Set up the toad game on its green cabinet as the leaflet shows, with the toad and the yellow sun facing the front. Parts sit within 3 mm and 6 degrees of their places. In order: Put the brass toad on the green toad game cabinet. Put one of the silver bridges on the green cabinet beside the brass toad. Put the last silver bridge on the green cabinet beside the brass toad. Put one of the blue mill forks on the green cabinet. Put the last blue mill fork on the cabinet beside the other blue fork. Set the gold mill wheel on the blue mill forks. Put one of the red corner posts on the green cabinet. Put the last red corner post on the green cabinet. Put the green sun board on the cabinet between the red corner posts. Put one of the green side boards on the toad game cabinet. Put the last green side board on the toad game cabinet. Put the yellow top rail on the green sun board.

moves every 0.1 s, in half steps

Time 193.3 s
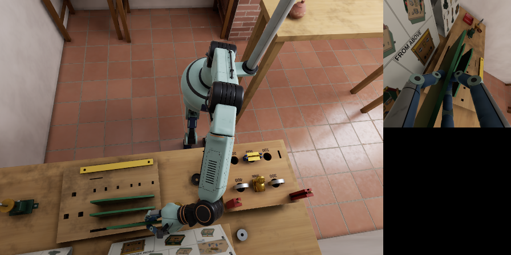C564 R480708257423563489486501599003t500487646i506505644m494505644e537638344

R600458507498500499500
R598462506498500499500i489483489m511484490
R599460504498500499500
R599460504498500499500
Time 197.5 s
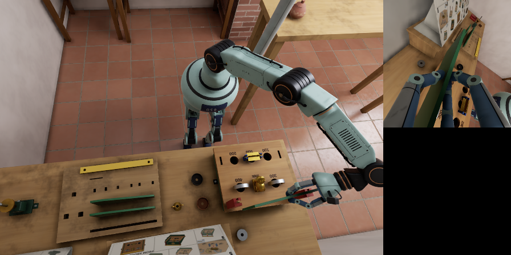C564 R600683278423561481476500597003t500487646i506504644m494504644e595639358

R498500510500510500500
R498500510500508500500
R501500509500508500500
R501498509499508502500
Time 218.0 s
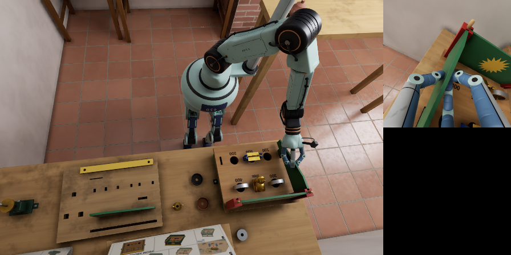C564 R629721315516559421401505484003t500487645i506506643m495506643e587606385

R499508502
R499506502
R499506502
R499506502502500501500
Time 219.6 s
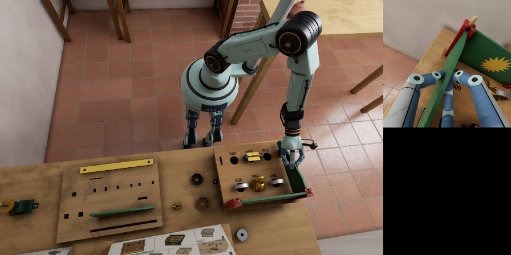C564 R629723314515560421401505485003t500487645i506506643m496506642e588607384

R499492504498500499500
R499490504496502499500
R499496502
R500504500
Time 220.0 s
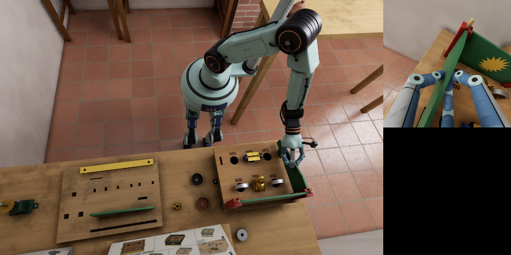C564 R629721315515559421401506486003t500487645i506506643m495506642e588607385

R500506500
R499506502
R499504502
R500504500502500501500
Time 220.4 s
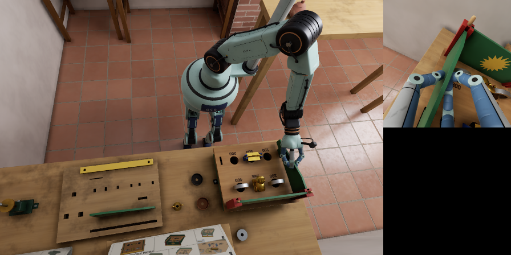C564 R629723315515559420401505486003t500487645i506506643m495506642e589608384

R501506498
R501506496503500499500
R501506498503500499500
R501508498502500501500
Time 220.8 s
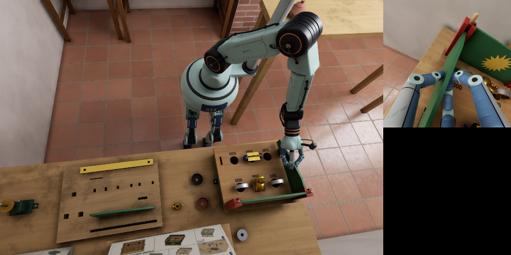C564 R629724314515560422401506486003t500487645i506506643m495506642e589608383

R501510498502500501500
R499512497502500501500
R498514499502500501500
R500500500500500500500
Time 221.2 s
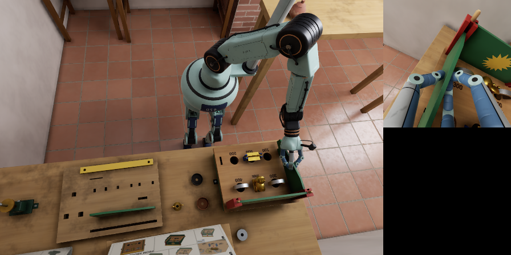C564 R629725314515561422401506486003t500487645i506506643m496506642e589609383

hold
hold
hold
hold
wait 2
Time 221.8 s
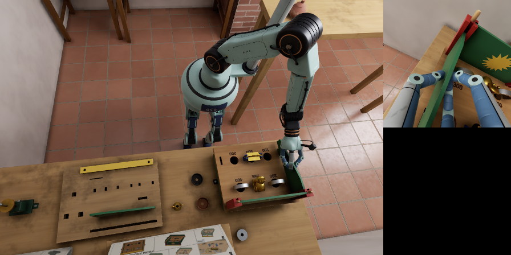C564 R629725314515561422401506486003t500487645i506506643m496506642e589609383

R499496502498500499500
R499492502494500500500
R500488500490500498500
R500488500490500498500
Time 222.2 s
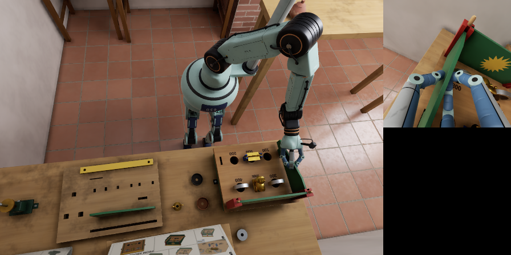C564 R629723314515557419401506486003t500487645i506506643m496506642e589608383

R499490502490502498500
R499492502490502498500
R500498500
R498506499
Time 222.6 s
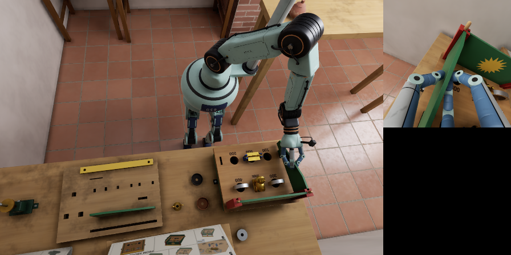C564 R629722314515553416401506486003t500487645i506506643m496506642e590609384

R497508501
R499506502
R499504502502500501500
R499506502
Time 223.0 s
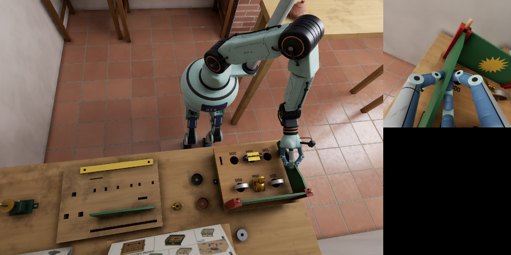C564 R629723314515553417401506486003t500487645i506506643m496506642e591610383

R499508502502500501500
R500508500
R499498502500500500500
hold
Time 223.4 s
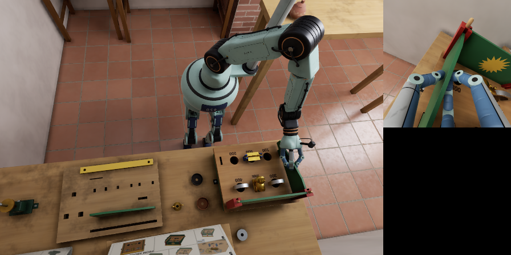C564 R629723314515553417401506486003t500487645i506505643m496506642e591610383

hold
hold
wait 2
R499500502502500501500
R499498502
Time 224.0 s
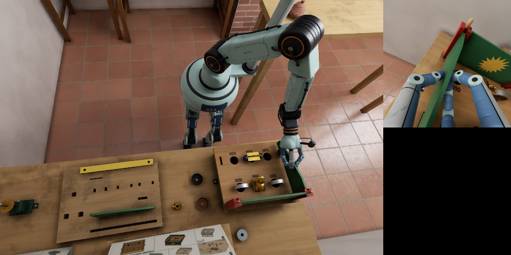C564 R629723314515554417401506486003t500487645i506505643m496506642e591610383

R499494502500502500500
R501490503498502499500
R501490503
R500498500497500501500
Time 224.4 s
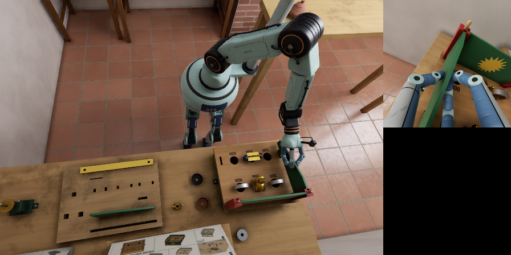C564 R629721314514553417401506487003t500487645i506506643m496506642e590609384

R500506500
R499508502
R499506502
R499504502503500499500
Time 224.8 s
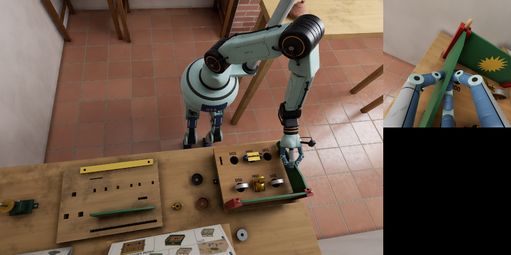C564 R629723315514553416401505487003t500487645i506506643m496506642e592610383

R500504500
R501504498
R501506496502500501500
R501508498504500501500
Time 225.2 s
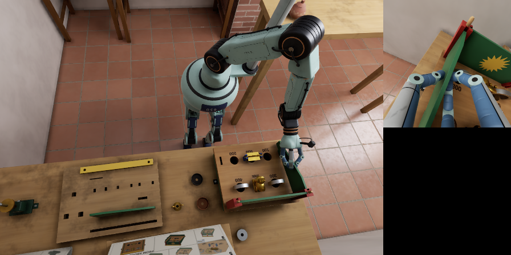C564 R629724314514554417401506487003t500487645i506506643m496506642e592610383

R499510497
R499510497502500501500
R500510500
R500510500503500499500
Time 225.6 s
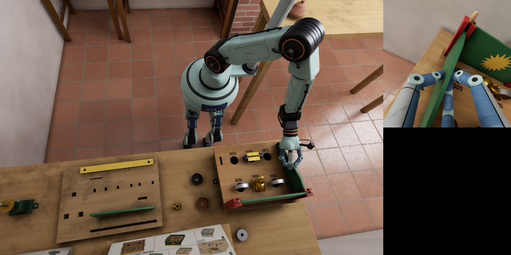C564 R629726314514556418401506487003t500487645i506506643m496506642e592611382

R501510498
R500506500502500501500
hold
R500500500500500500500
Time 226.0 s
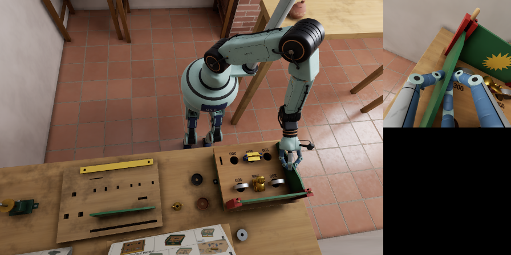C564 R629727314514556419401506487003t500487645i506505643m496506642e592612381

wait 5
Rt500511495i489493493m509493494
R497500501t500501500i499499500m501499500
Rt500498500i502501500m498501500
R498500499t500497500i503502500m497502500
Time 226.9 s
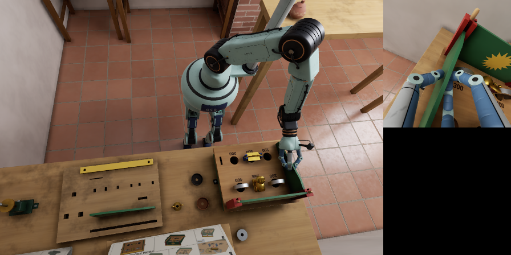C564 R629727314514556418401506487006t500485646i508506644m495507643e592612381

Rt500491499i509505500m491505500
Rt500489500i510505502m488505503
Rt500491500i510505502m488504503
Rt500497501i507503502m491502503
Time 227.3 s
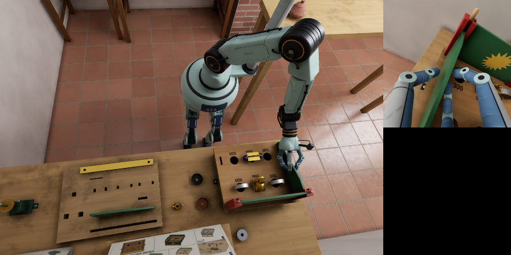C564 R629727314514556418401506487029t500474646i518511645m483511645e592612381

R499494508t500499500i505502501m494502501
R497486520m496501501
R493474531500502500500i502501501
R489464536500504500500
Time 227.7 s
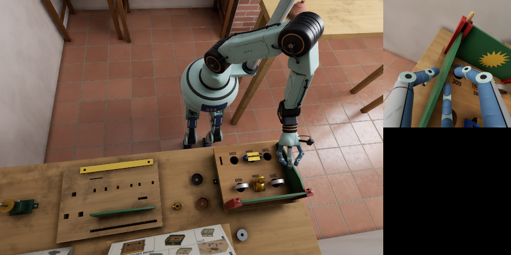C564 R628723319513556418401506488035t500474646i522513646m478512646e591609384

R476454525499514497500
R457448506500526496500
R441452487501534496500
R426462475501536496500
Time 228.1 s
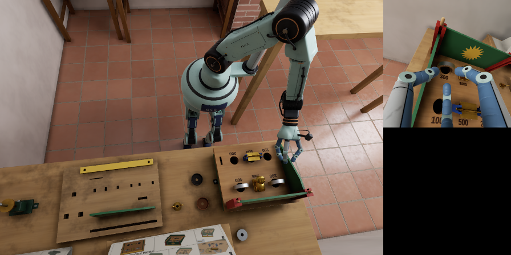C564 R617712319499556417401509507035t500474646i522513647m478512646e584601391

R413478470503536499500
R405490467506532500500
R402500466506530500500
R399506467506526502500
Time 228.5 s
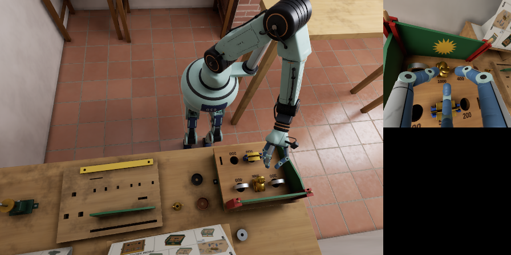C564 R596711312481559422405509530035t500474646i522513647m478512646e576599389

R398512469508524503500
R397514468508524503500
R398514469506522502500
R398514469506522502500
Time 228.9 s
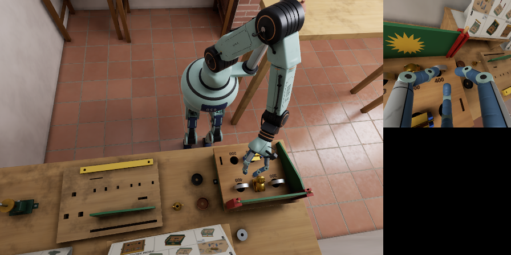C564 R573714305468563429411506546035t500474646i522513647m478512646e569599384

R400514470506524502500
R399514467504524501500
R399512467504524500500
R400512465504524500500
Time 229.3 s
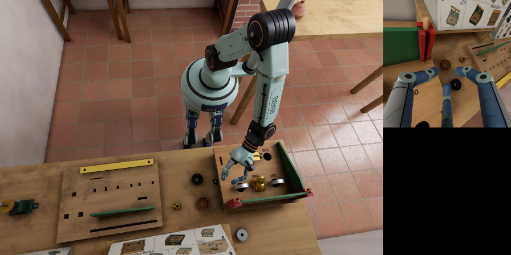C564 R551717298456566439421504561035t500474646i522513647m478512646e563601378

R400512465504524500500
R400510465502524501500
R400510465502524501500
R400510465502524501500
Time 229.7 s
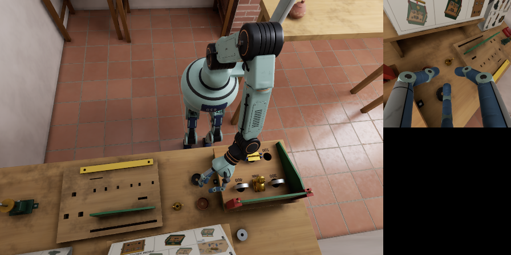C564 R529719291446567449433502574035t500474646i522513647m478512646e555605371

R401510468504522500500
R398512469504522500500
R398512469502522501500
R398514469502522501500
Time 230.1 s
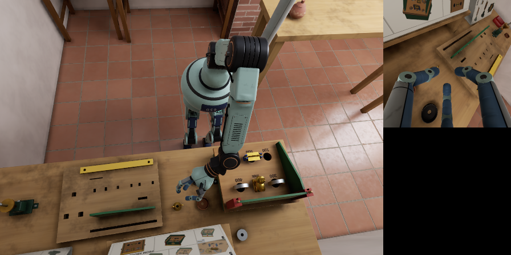C564 R506722284439569461447500585035t500474646i522513647m478512646e547611363

R400514470504522500500
R400514472504522500500
R398516471502522501500
R398516471500522500500
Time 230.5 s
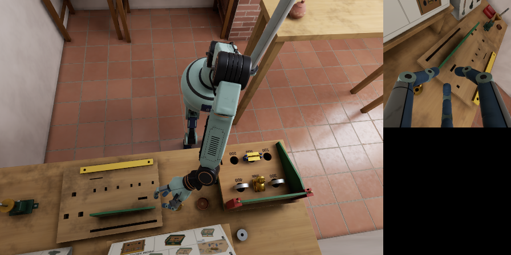C564 R484726278434570474462498592035t500474646i522513647m478512646e537620356

R398516469501520498500
R396516470501522498500
R397516473498522499500
R398520475498520499500
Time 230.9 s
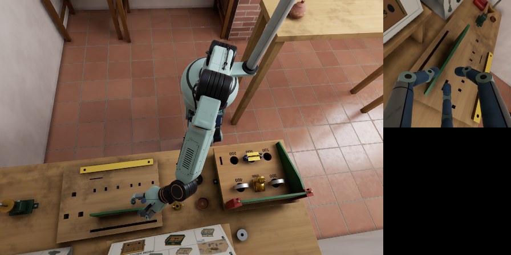C564 R461729272432572486478498597035t500474646i522513647m478512646e526633349

R411526480498516499500
R428532486498510499500
R450530490497506501500
R466526494
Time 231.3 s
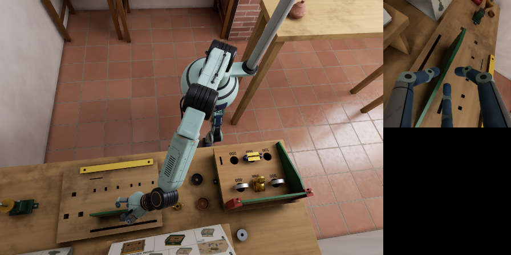C564 R448735269432573491485499599035t500474646i522513647m478512646e517646345

R484518496
R494508500
hold
hold
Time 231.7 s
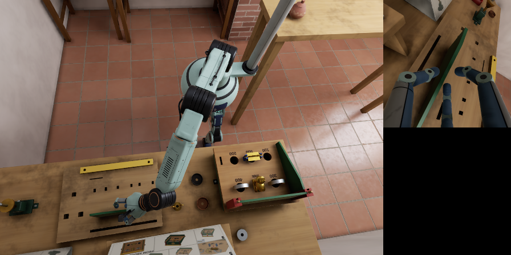C564 R446737269431572490485500599035t500474646i522513647m478512646e516649344

R495508496t500501501i498498500m502499500
R488514493501498498500t500511501i490493500m510494500
R485518494i489493500
R486514497t500513500i490494500m510494500
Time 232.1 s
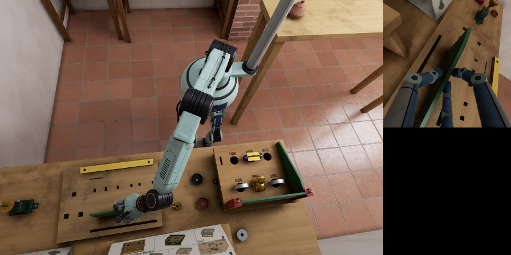C564 R443740268432573490484499599017t500483647i514508647m486508647e514652344

Rt500506497i492496496m507496497
Rt500501500i497498500m504498500
Rt500508496i491494495m508495495
R500500500t500517492i484489490m516490490
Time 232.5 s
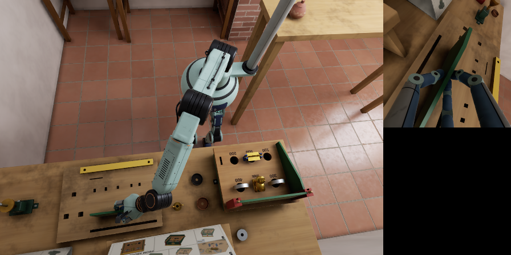C564 R443741268432573490484499599009t500485647i509506646m490506646e514653344

Rt500524487i477485482m522486483
Ri481486484m518486485
Rt500522487i482485485m517486486
Rt500520488i484485486m515486487
Rt500519489i485485488m517488487
Ri486485488
Ri487485489
hold
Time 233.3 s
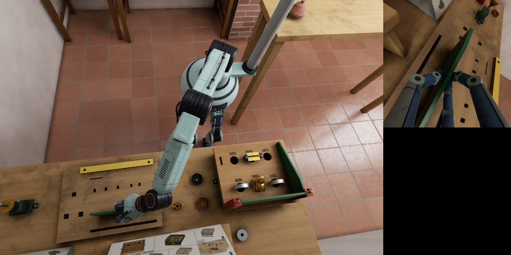C564 R443741268432573490484499599003t500487646i506506645m494506644e514653344

R500496500t500518490i488485489m516488488
R500484500
R502470501
R508456503500498500500i489485490m515489489
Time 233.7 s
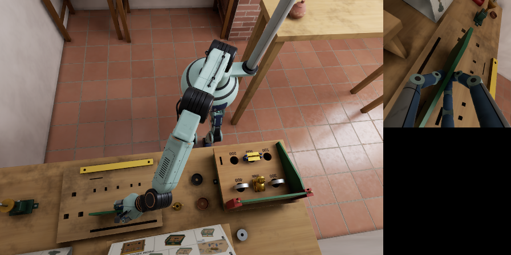C564 R443737268432573489484499599003t500487647i506505645m495506644e514651344

R516450504502492501500t500517491i484489488
R536456513502480501500m514489489
R558468523501470503500
R570476530501464503500t500516491i485489489m513490490
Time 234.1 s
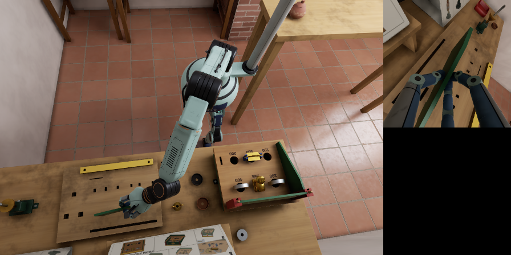C564 R452728271433571478467498594003t500487647i506506645m495506644e519636349

R573482533501464503500
R570484534499466502500i486489489
R571486533498466499500
R570486534499468497500
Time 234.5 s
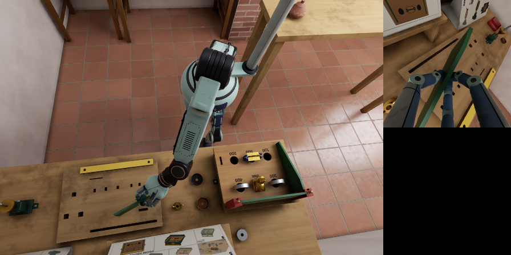C564 R466725277439570463446498584003t500487647i506506645m495506644e525620358

R567488533501470498500
R566490530500472500500
R566490530500472500500
R567490531503470499500
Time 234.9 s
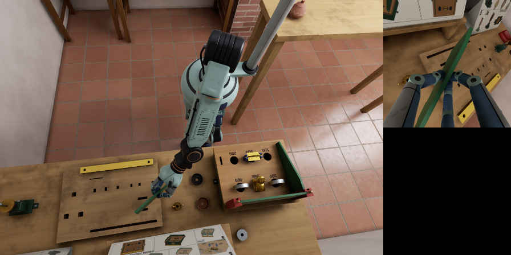C564 R481722283449570450429499570003t500487647i506506645m495506644e530611365

R565488532503470499500
R567488533502470501500
R569486532501468503500
R572486531502466501500
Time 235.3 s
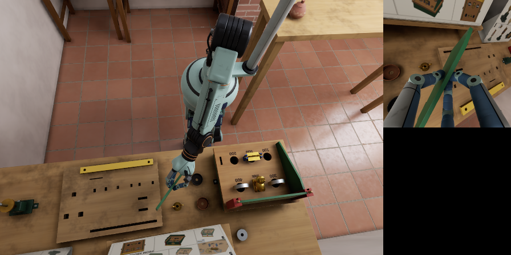C564 R499720291463570439413497549003t500487647i506506645m495506644e535604373

R574486531500466500500
R576484532500466500500
R579484533501464498500
R577486535499462497500
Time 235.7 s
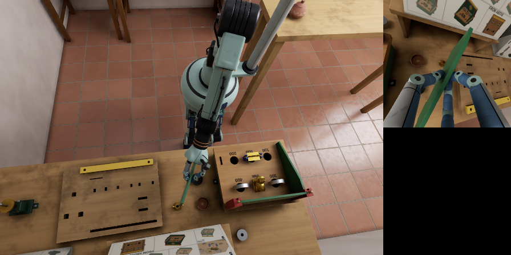C564 R516716299480570432403497525003t500487647i506506645m495506644e539598381

R575486534500462496500
R574488531500462496500
R570488530499462497500
R565490526499462497500
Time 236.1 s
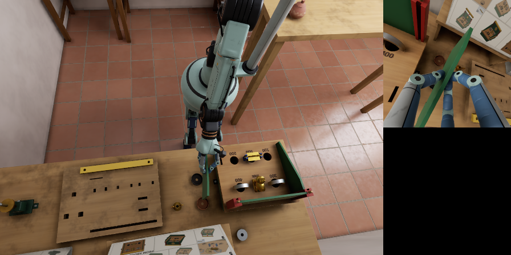C564 R532714306501570429400499497003t500487647i506506645m495506644e541594389

R560490522500462496500
R557494519500462496500
R554498516498464495500
R546512502498470495500
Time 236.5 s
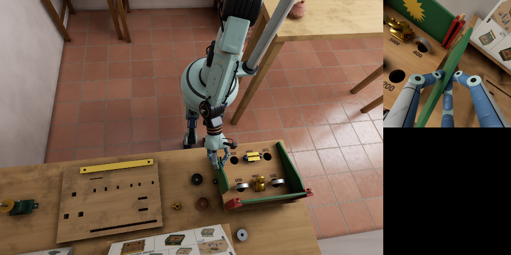C564 R544713311520570431404501474003t500487647i506506645m495506644e541592392

R536524488500478496500
R523530479501486498500
R512526479
R505516487
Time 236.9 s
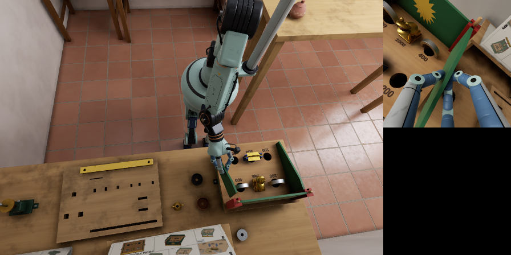C564 R550719307528569434407503463003t500487647i506506645m495506644e540596383

hold
hold
hold
R501500498
R502502494501502498500
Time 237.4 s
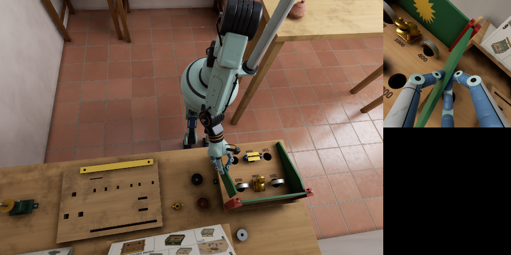C564 R550719307528569434407503463003t500487647i506506645m495506644e540597382

R503502492501502496500
R501502492501500496500
R501502492
R501502492501500498500
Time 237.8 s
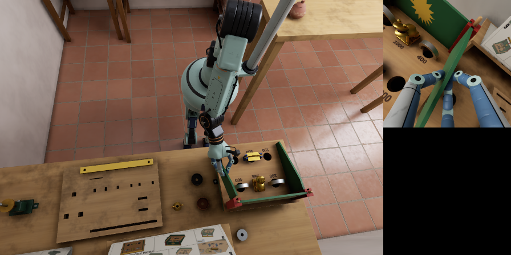C564 R551720305529569434407505464003t500487647i506506645m495506644e540598381

R499502491
R496500492
R498500495500502500500
R503500497500506500500
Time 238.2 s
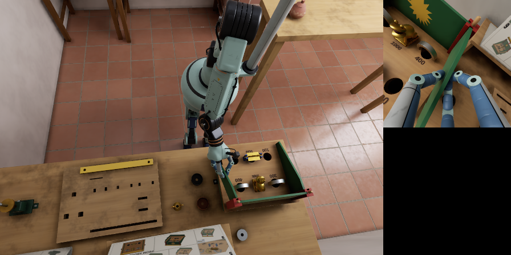C564 R550720303530569434407506464003t500487647i506506645m495506644e540598380

R509500499500508500500
R511500500500510500500
R512500502500510500500
R512500502498510499500
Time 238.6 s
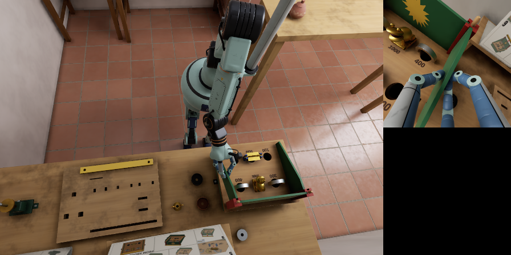C564 R552720303525569432405506471003t500487647i506506645m495506644e542598380

R512500502498510499500
R512500502500510500500
R512498502500510500500
R509498503498510499500
